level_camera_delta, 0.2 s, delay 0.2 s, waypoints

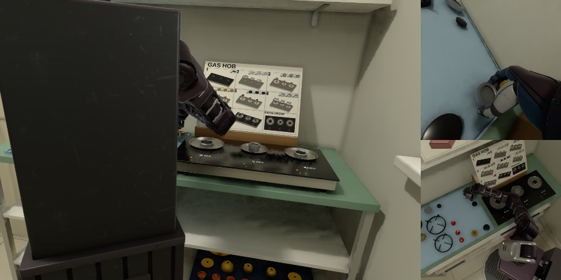R -138 389 1174, 0 100 0, -36 0 93, 50, tips 13 7 105, 20 69 106, 5 70 105, -8 34 56, -18 33 50. Base. Camera 417, 2 33 94, 100 -6 0

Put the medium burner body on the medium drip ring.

R500490500500500500482t501517498i499491499m500491498r500500497l500500498 B500500500
